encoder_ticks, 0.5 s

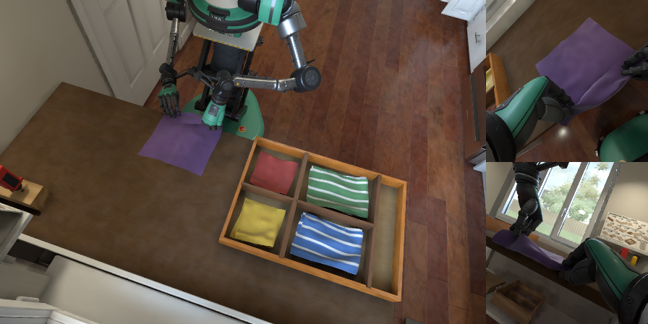R joints -22 12 -11 116 -47 15 63, 428 -74 745, 66 49 -57, 60 12 80, 0, tips 14 34 126, 22 47 125, 3 51 127, -13 49 123, -27 49 109. L joints 47 41 -52 120 40 -87 54, 441 81 773, -27 -7 -96, -96 13 26, 0, tips 15 -37 125, 22 -51 126, 3 -49 126, -12 -47 122, -27 -49 109. Torso joints 190. Base. Camera 1098 355 1764, -47 -8 -88, -30 95 7
1802,2187,1921,3372,1510,2220,2764,0,14,34,126,22,47,125,3,51,127,-13,49,123,-27,49,109,2582,2510,1451,3409,2503,1060,2667,0,15,-37,125,22,-51,126,3,-49,126,-12,-47,122,-27,-49,109,190,0,0,2048

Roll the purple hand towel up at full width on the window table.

1803,2187,1921,3368,1510,2220,2765,0,16,49,122,21,42,123,4,44,123,-12,48,122,-27,50,109,2586,2493,1456,3351,2528,1077,2645,0,16,-52,120,20,-41,122,4,-45,124,-12,-47,122,-27,-48,109,189,0,0,2048
